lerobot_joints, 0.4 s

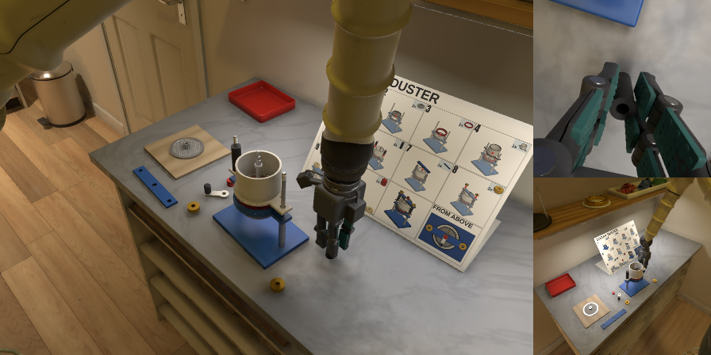R joints 141 44 -21 114 -56 -20 -50, 512 -595 49, 0 0 -100, 86 -52 0, 18. Torso joints 774. Base. Camera -46 -654 680, 72 25 -65, 33 -94 0
{"j1.pos": 140.9, "j2.pos": 43.6, "j3.pos": -20.8, "j4.pos": 114.2, "j5.pos": -56.1, "j6.pos": -19.7, "j7.pos": -49.9, "grip.pos": 16, "t1.pos": 773.9, "forward.pos": 0.0, "left.pos": 0.0, "turn_left.pos": 0.0}

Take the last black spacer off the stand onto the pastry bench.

{"j1.pos": 141.7, "j2.pos": 43.6, "j3.pos": -21.1, "j4.pos": 114.6, "j5.pos": -55.9, "j6.pos": -20.0, "j7.pos": -50.0, "grip.pos": 39, "t1.pos": 773.9, "forward.pos": -0.1, "left.pos": 0.0, "turn_left.pos": 0.0}
